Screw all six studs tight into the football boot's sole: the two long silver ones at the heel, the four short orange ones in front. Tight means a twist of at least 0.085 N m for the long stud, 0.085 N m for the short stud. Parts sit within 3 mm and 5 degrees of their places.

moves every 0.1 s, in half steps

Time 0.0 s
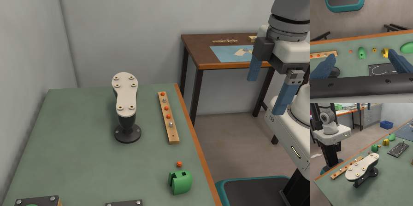C537 R558571354500600499509499400110e632486403

R500500500500500500460
R494512509500498500460
R483530526500496500460
R468554545500492500460
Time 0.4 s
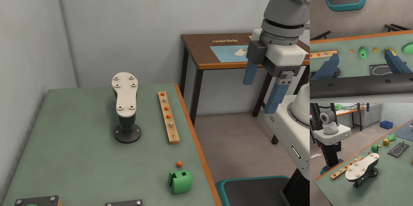C537 R555575357500600499511499401091e632486403

R455572560500490500460
R449582570500490500460
R448586574500488500460
R448586576500488502462
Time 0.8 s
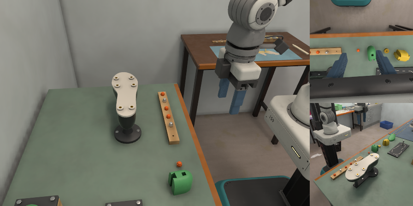C537 R545593372501600499519499402055e623487401

R448584576502488502500
R448584574502488502500
R448586574502488500500
R448586574500488502500
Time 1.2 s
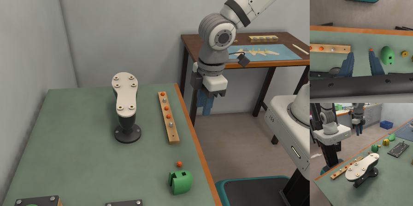C537 R535610387501600500528499404030e607491400

R448586574500488502500
R448586574500490502500
R448588574502490502500
R449586570502488502500
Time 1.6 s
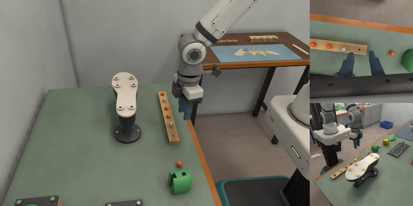C537 R524629403501600500535500406030e588498404

R454582565500488502500
R463566550500490502500
R475548536
R485526517502496502500
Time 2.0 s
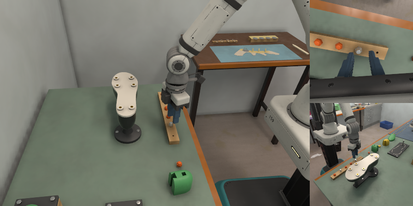C537 R518641412500600500540500409030e575507409

R495510507
hold
R500498500500500500500
hold
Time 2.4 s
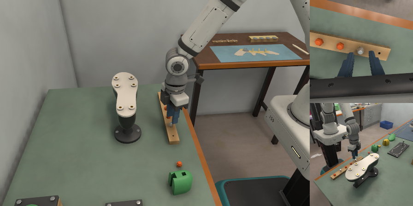C537 R517641412500600500541500409030e574508409

hold
R500510500
R498526502
R496534503
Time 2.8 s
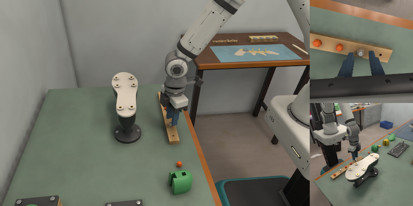C537 R517645413500600500541500409030e572509409

R496534503
R498526500
R500516500
R500506500
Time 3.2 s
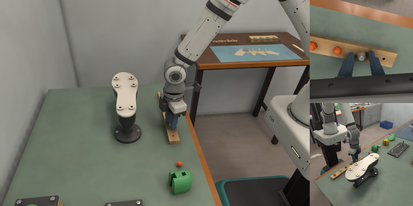C537 R517650413500600500541500409030e568513410

hold
R500500500500500500470
hold
hold
hold
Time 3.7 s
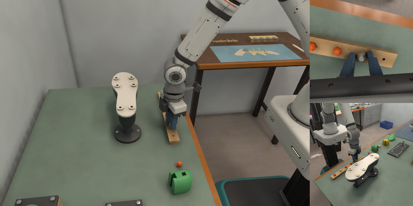C537 R517650413500600500541500409021e568513410

hold
hold
hold
hold
R498482500
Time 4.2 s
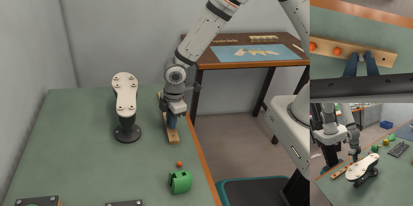C537 R517650413500600500541500409017e568513410

R496464499500496500500
R487444497500474500500
R476430493500446500500
R465422489500418500500
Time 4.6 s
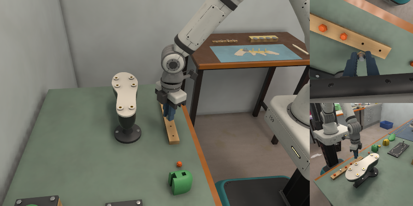C537 R513637412500600500563500423017e573508409

R461418488500400500500
R457420488500392498500
R454424487500392498500
R450428484500390500500
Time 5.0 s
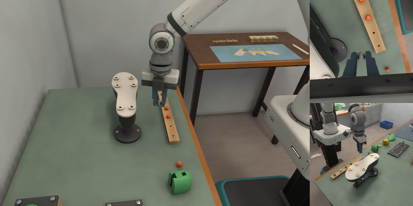C537 R504621409500600500599500488017e577505408

R445432483500390500500
R437440482500390500500
R433452481500390500500
R435472481500390500500
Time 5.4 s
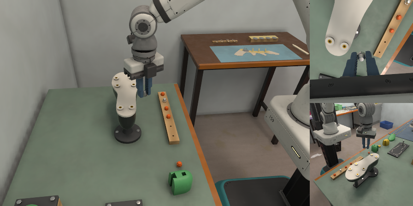C537 R491610405500600500578500563017e574507406

R443490481500396500500
R459504488500420500500
R474508493500448500500
R489504496498474500500
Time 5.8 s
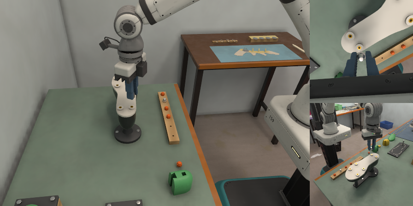C537 R483610403500600500537500593017e568513405

R498502498
hold
R500500502500500502500
hold
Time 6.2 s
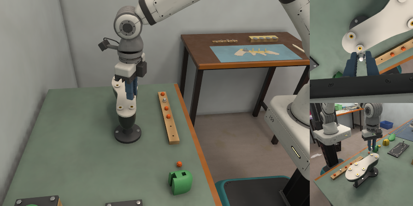C537 R483610403500600500535500594017e568513405

hold
R499514496
R496528493
R497534495
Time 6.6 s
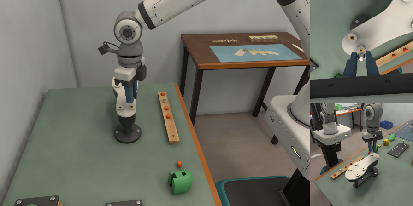C537 R482614402500600500535500594017e567514404

R498528498
R500520500
R502514500
R502510500
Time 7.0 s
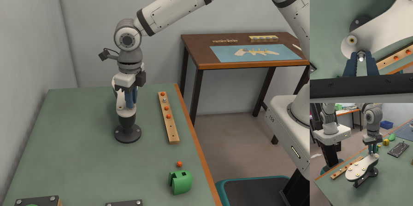C537 R482618402500600500535500594017e565515404

R500506500
hold
hold
R500502500500548500500
R500502498500596500500
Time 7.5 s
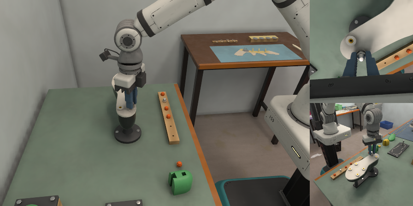C537 R482619402500600500546500589017e565516404

R500502498500618500500
R500502498500620500500
R500502498500622500500
R498502498500622500500
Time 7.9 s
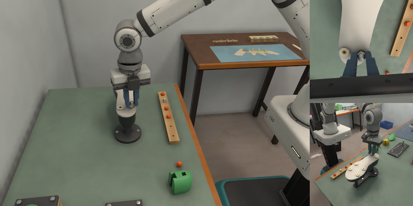C537 R482619402500600500597500524017e565516404

R498502498500622500500
R498502498500622502500
R498502498500620502500
R498502498500620502500
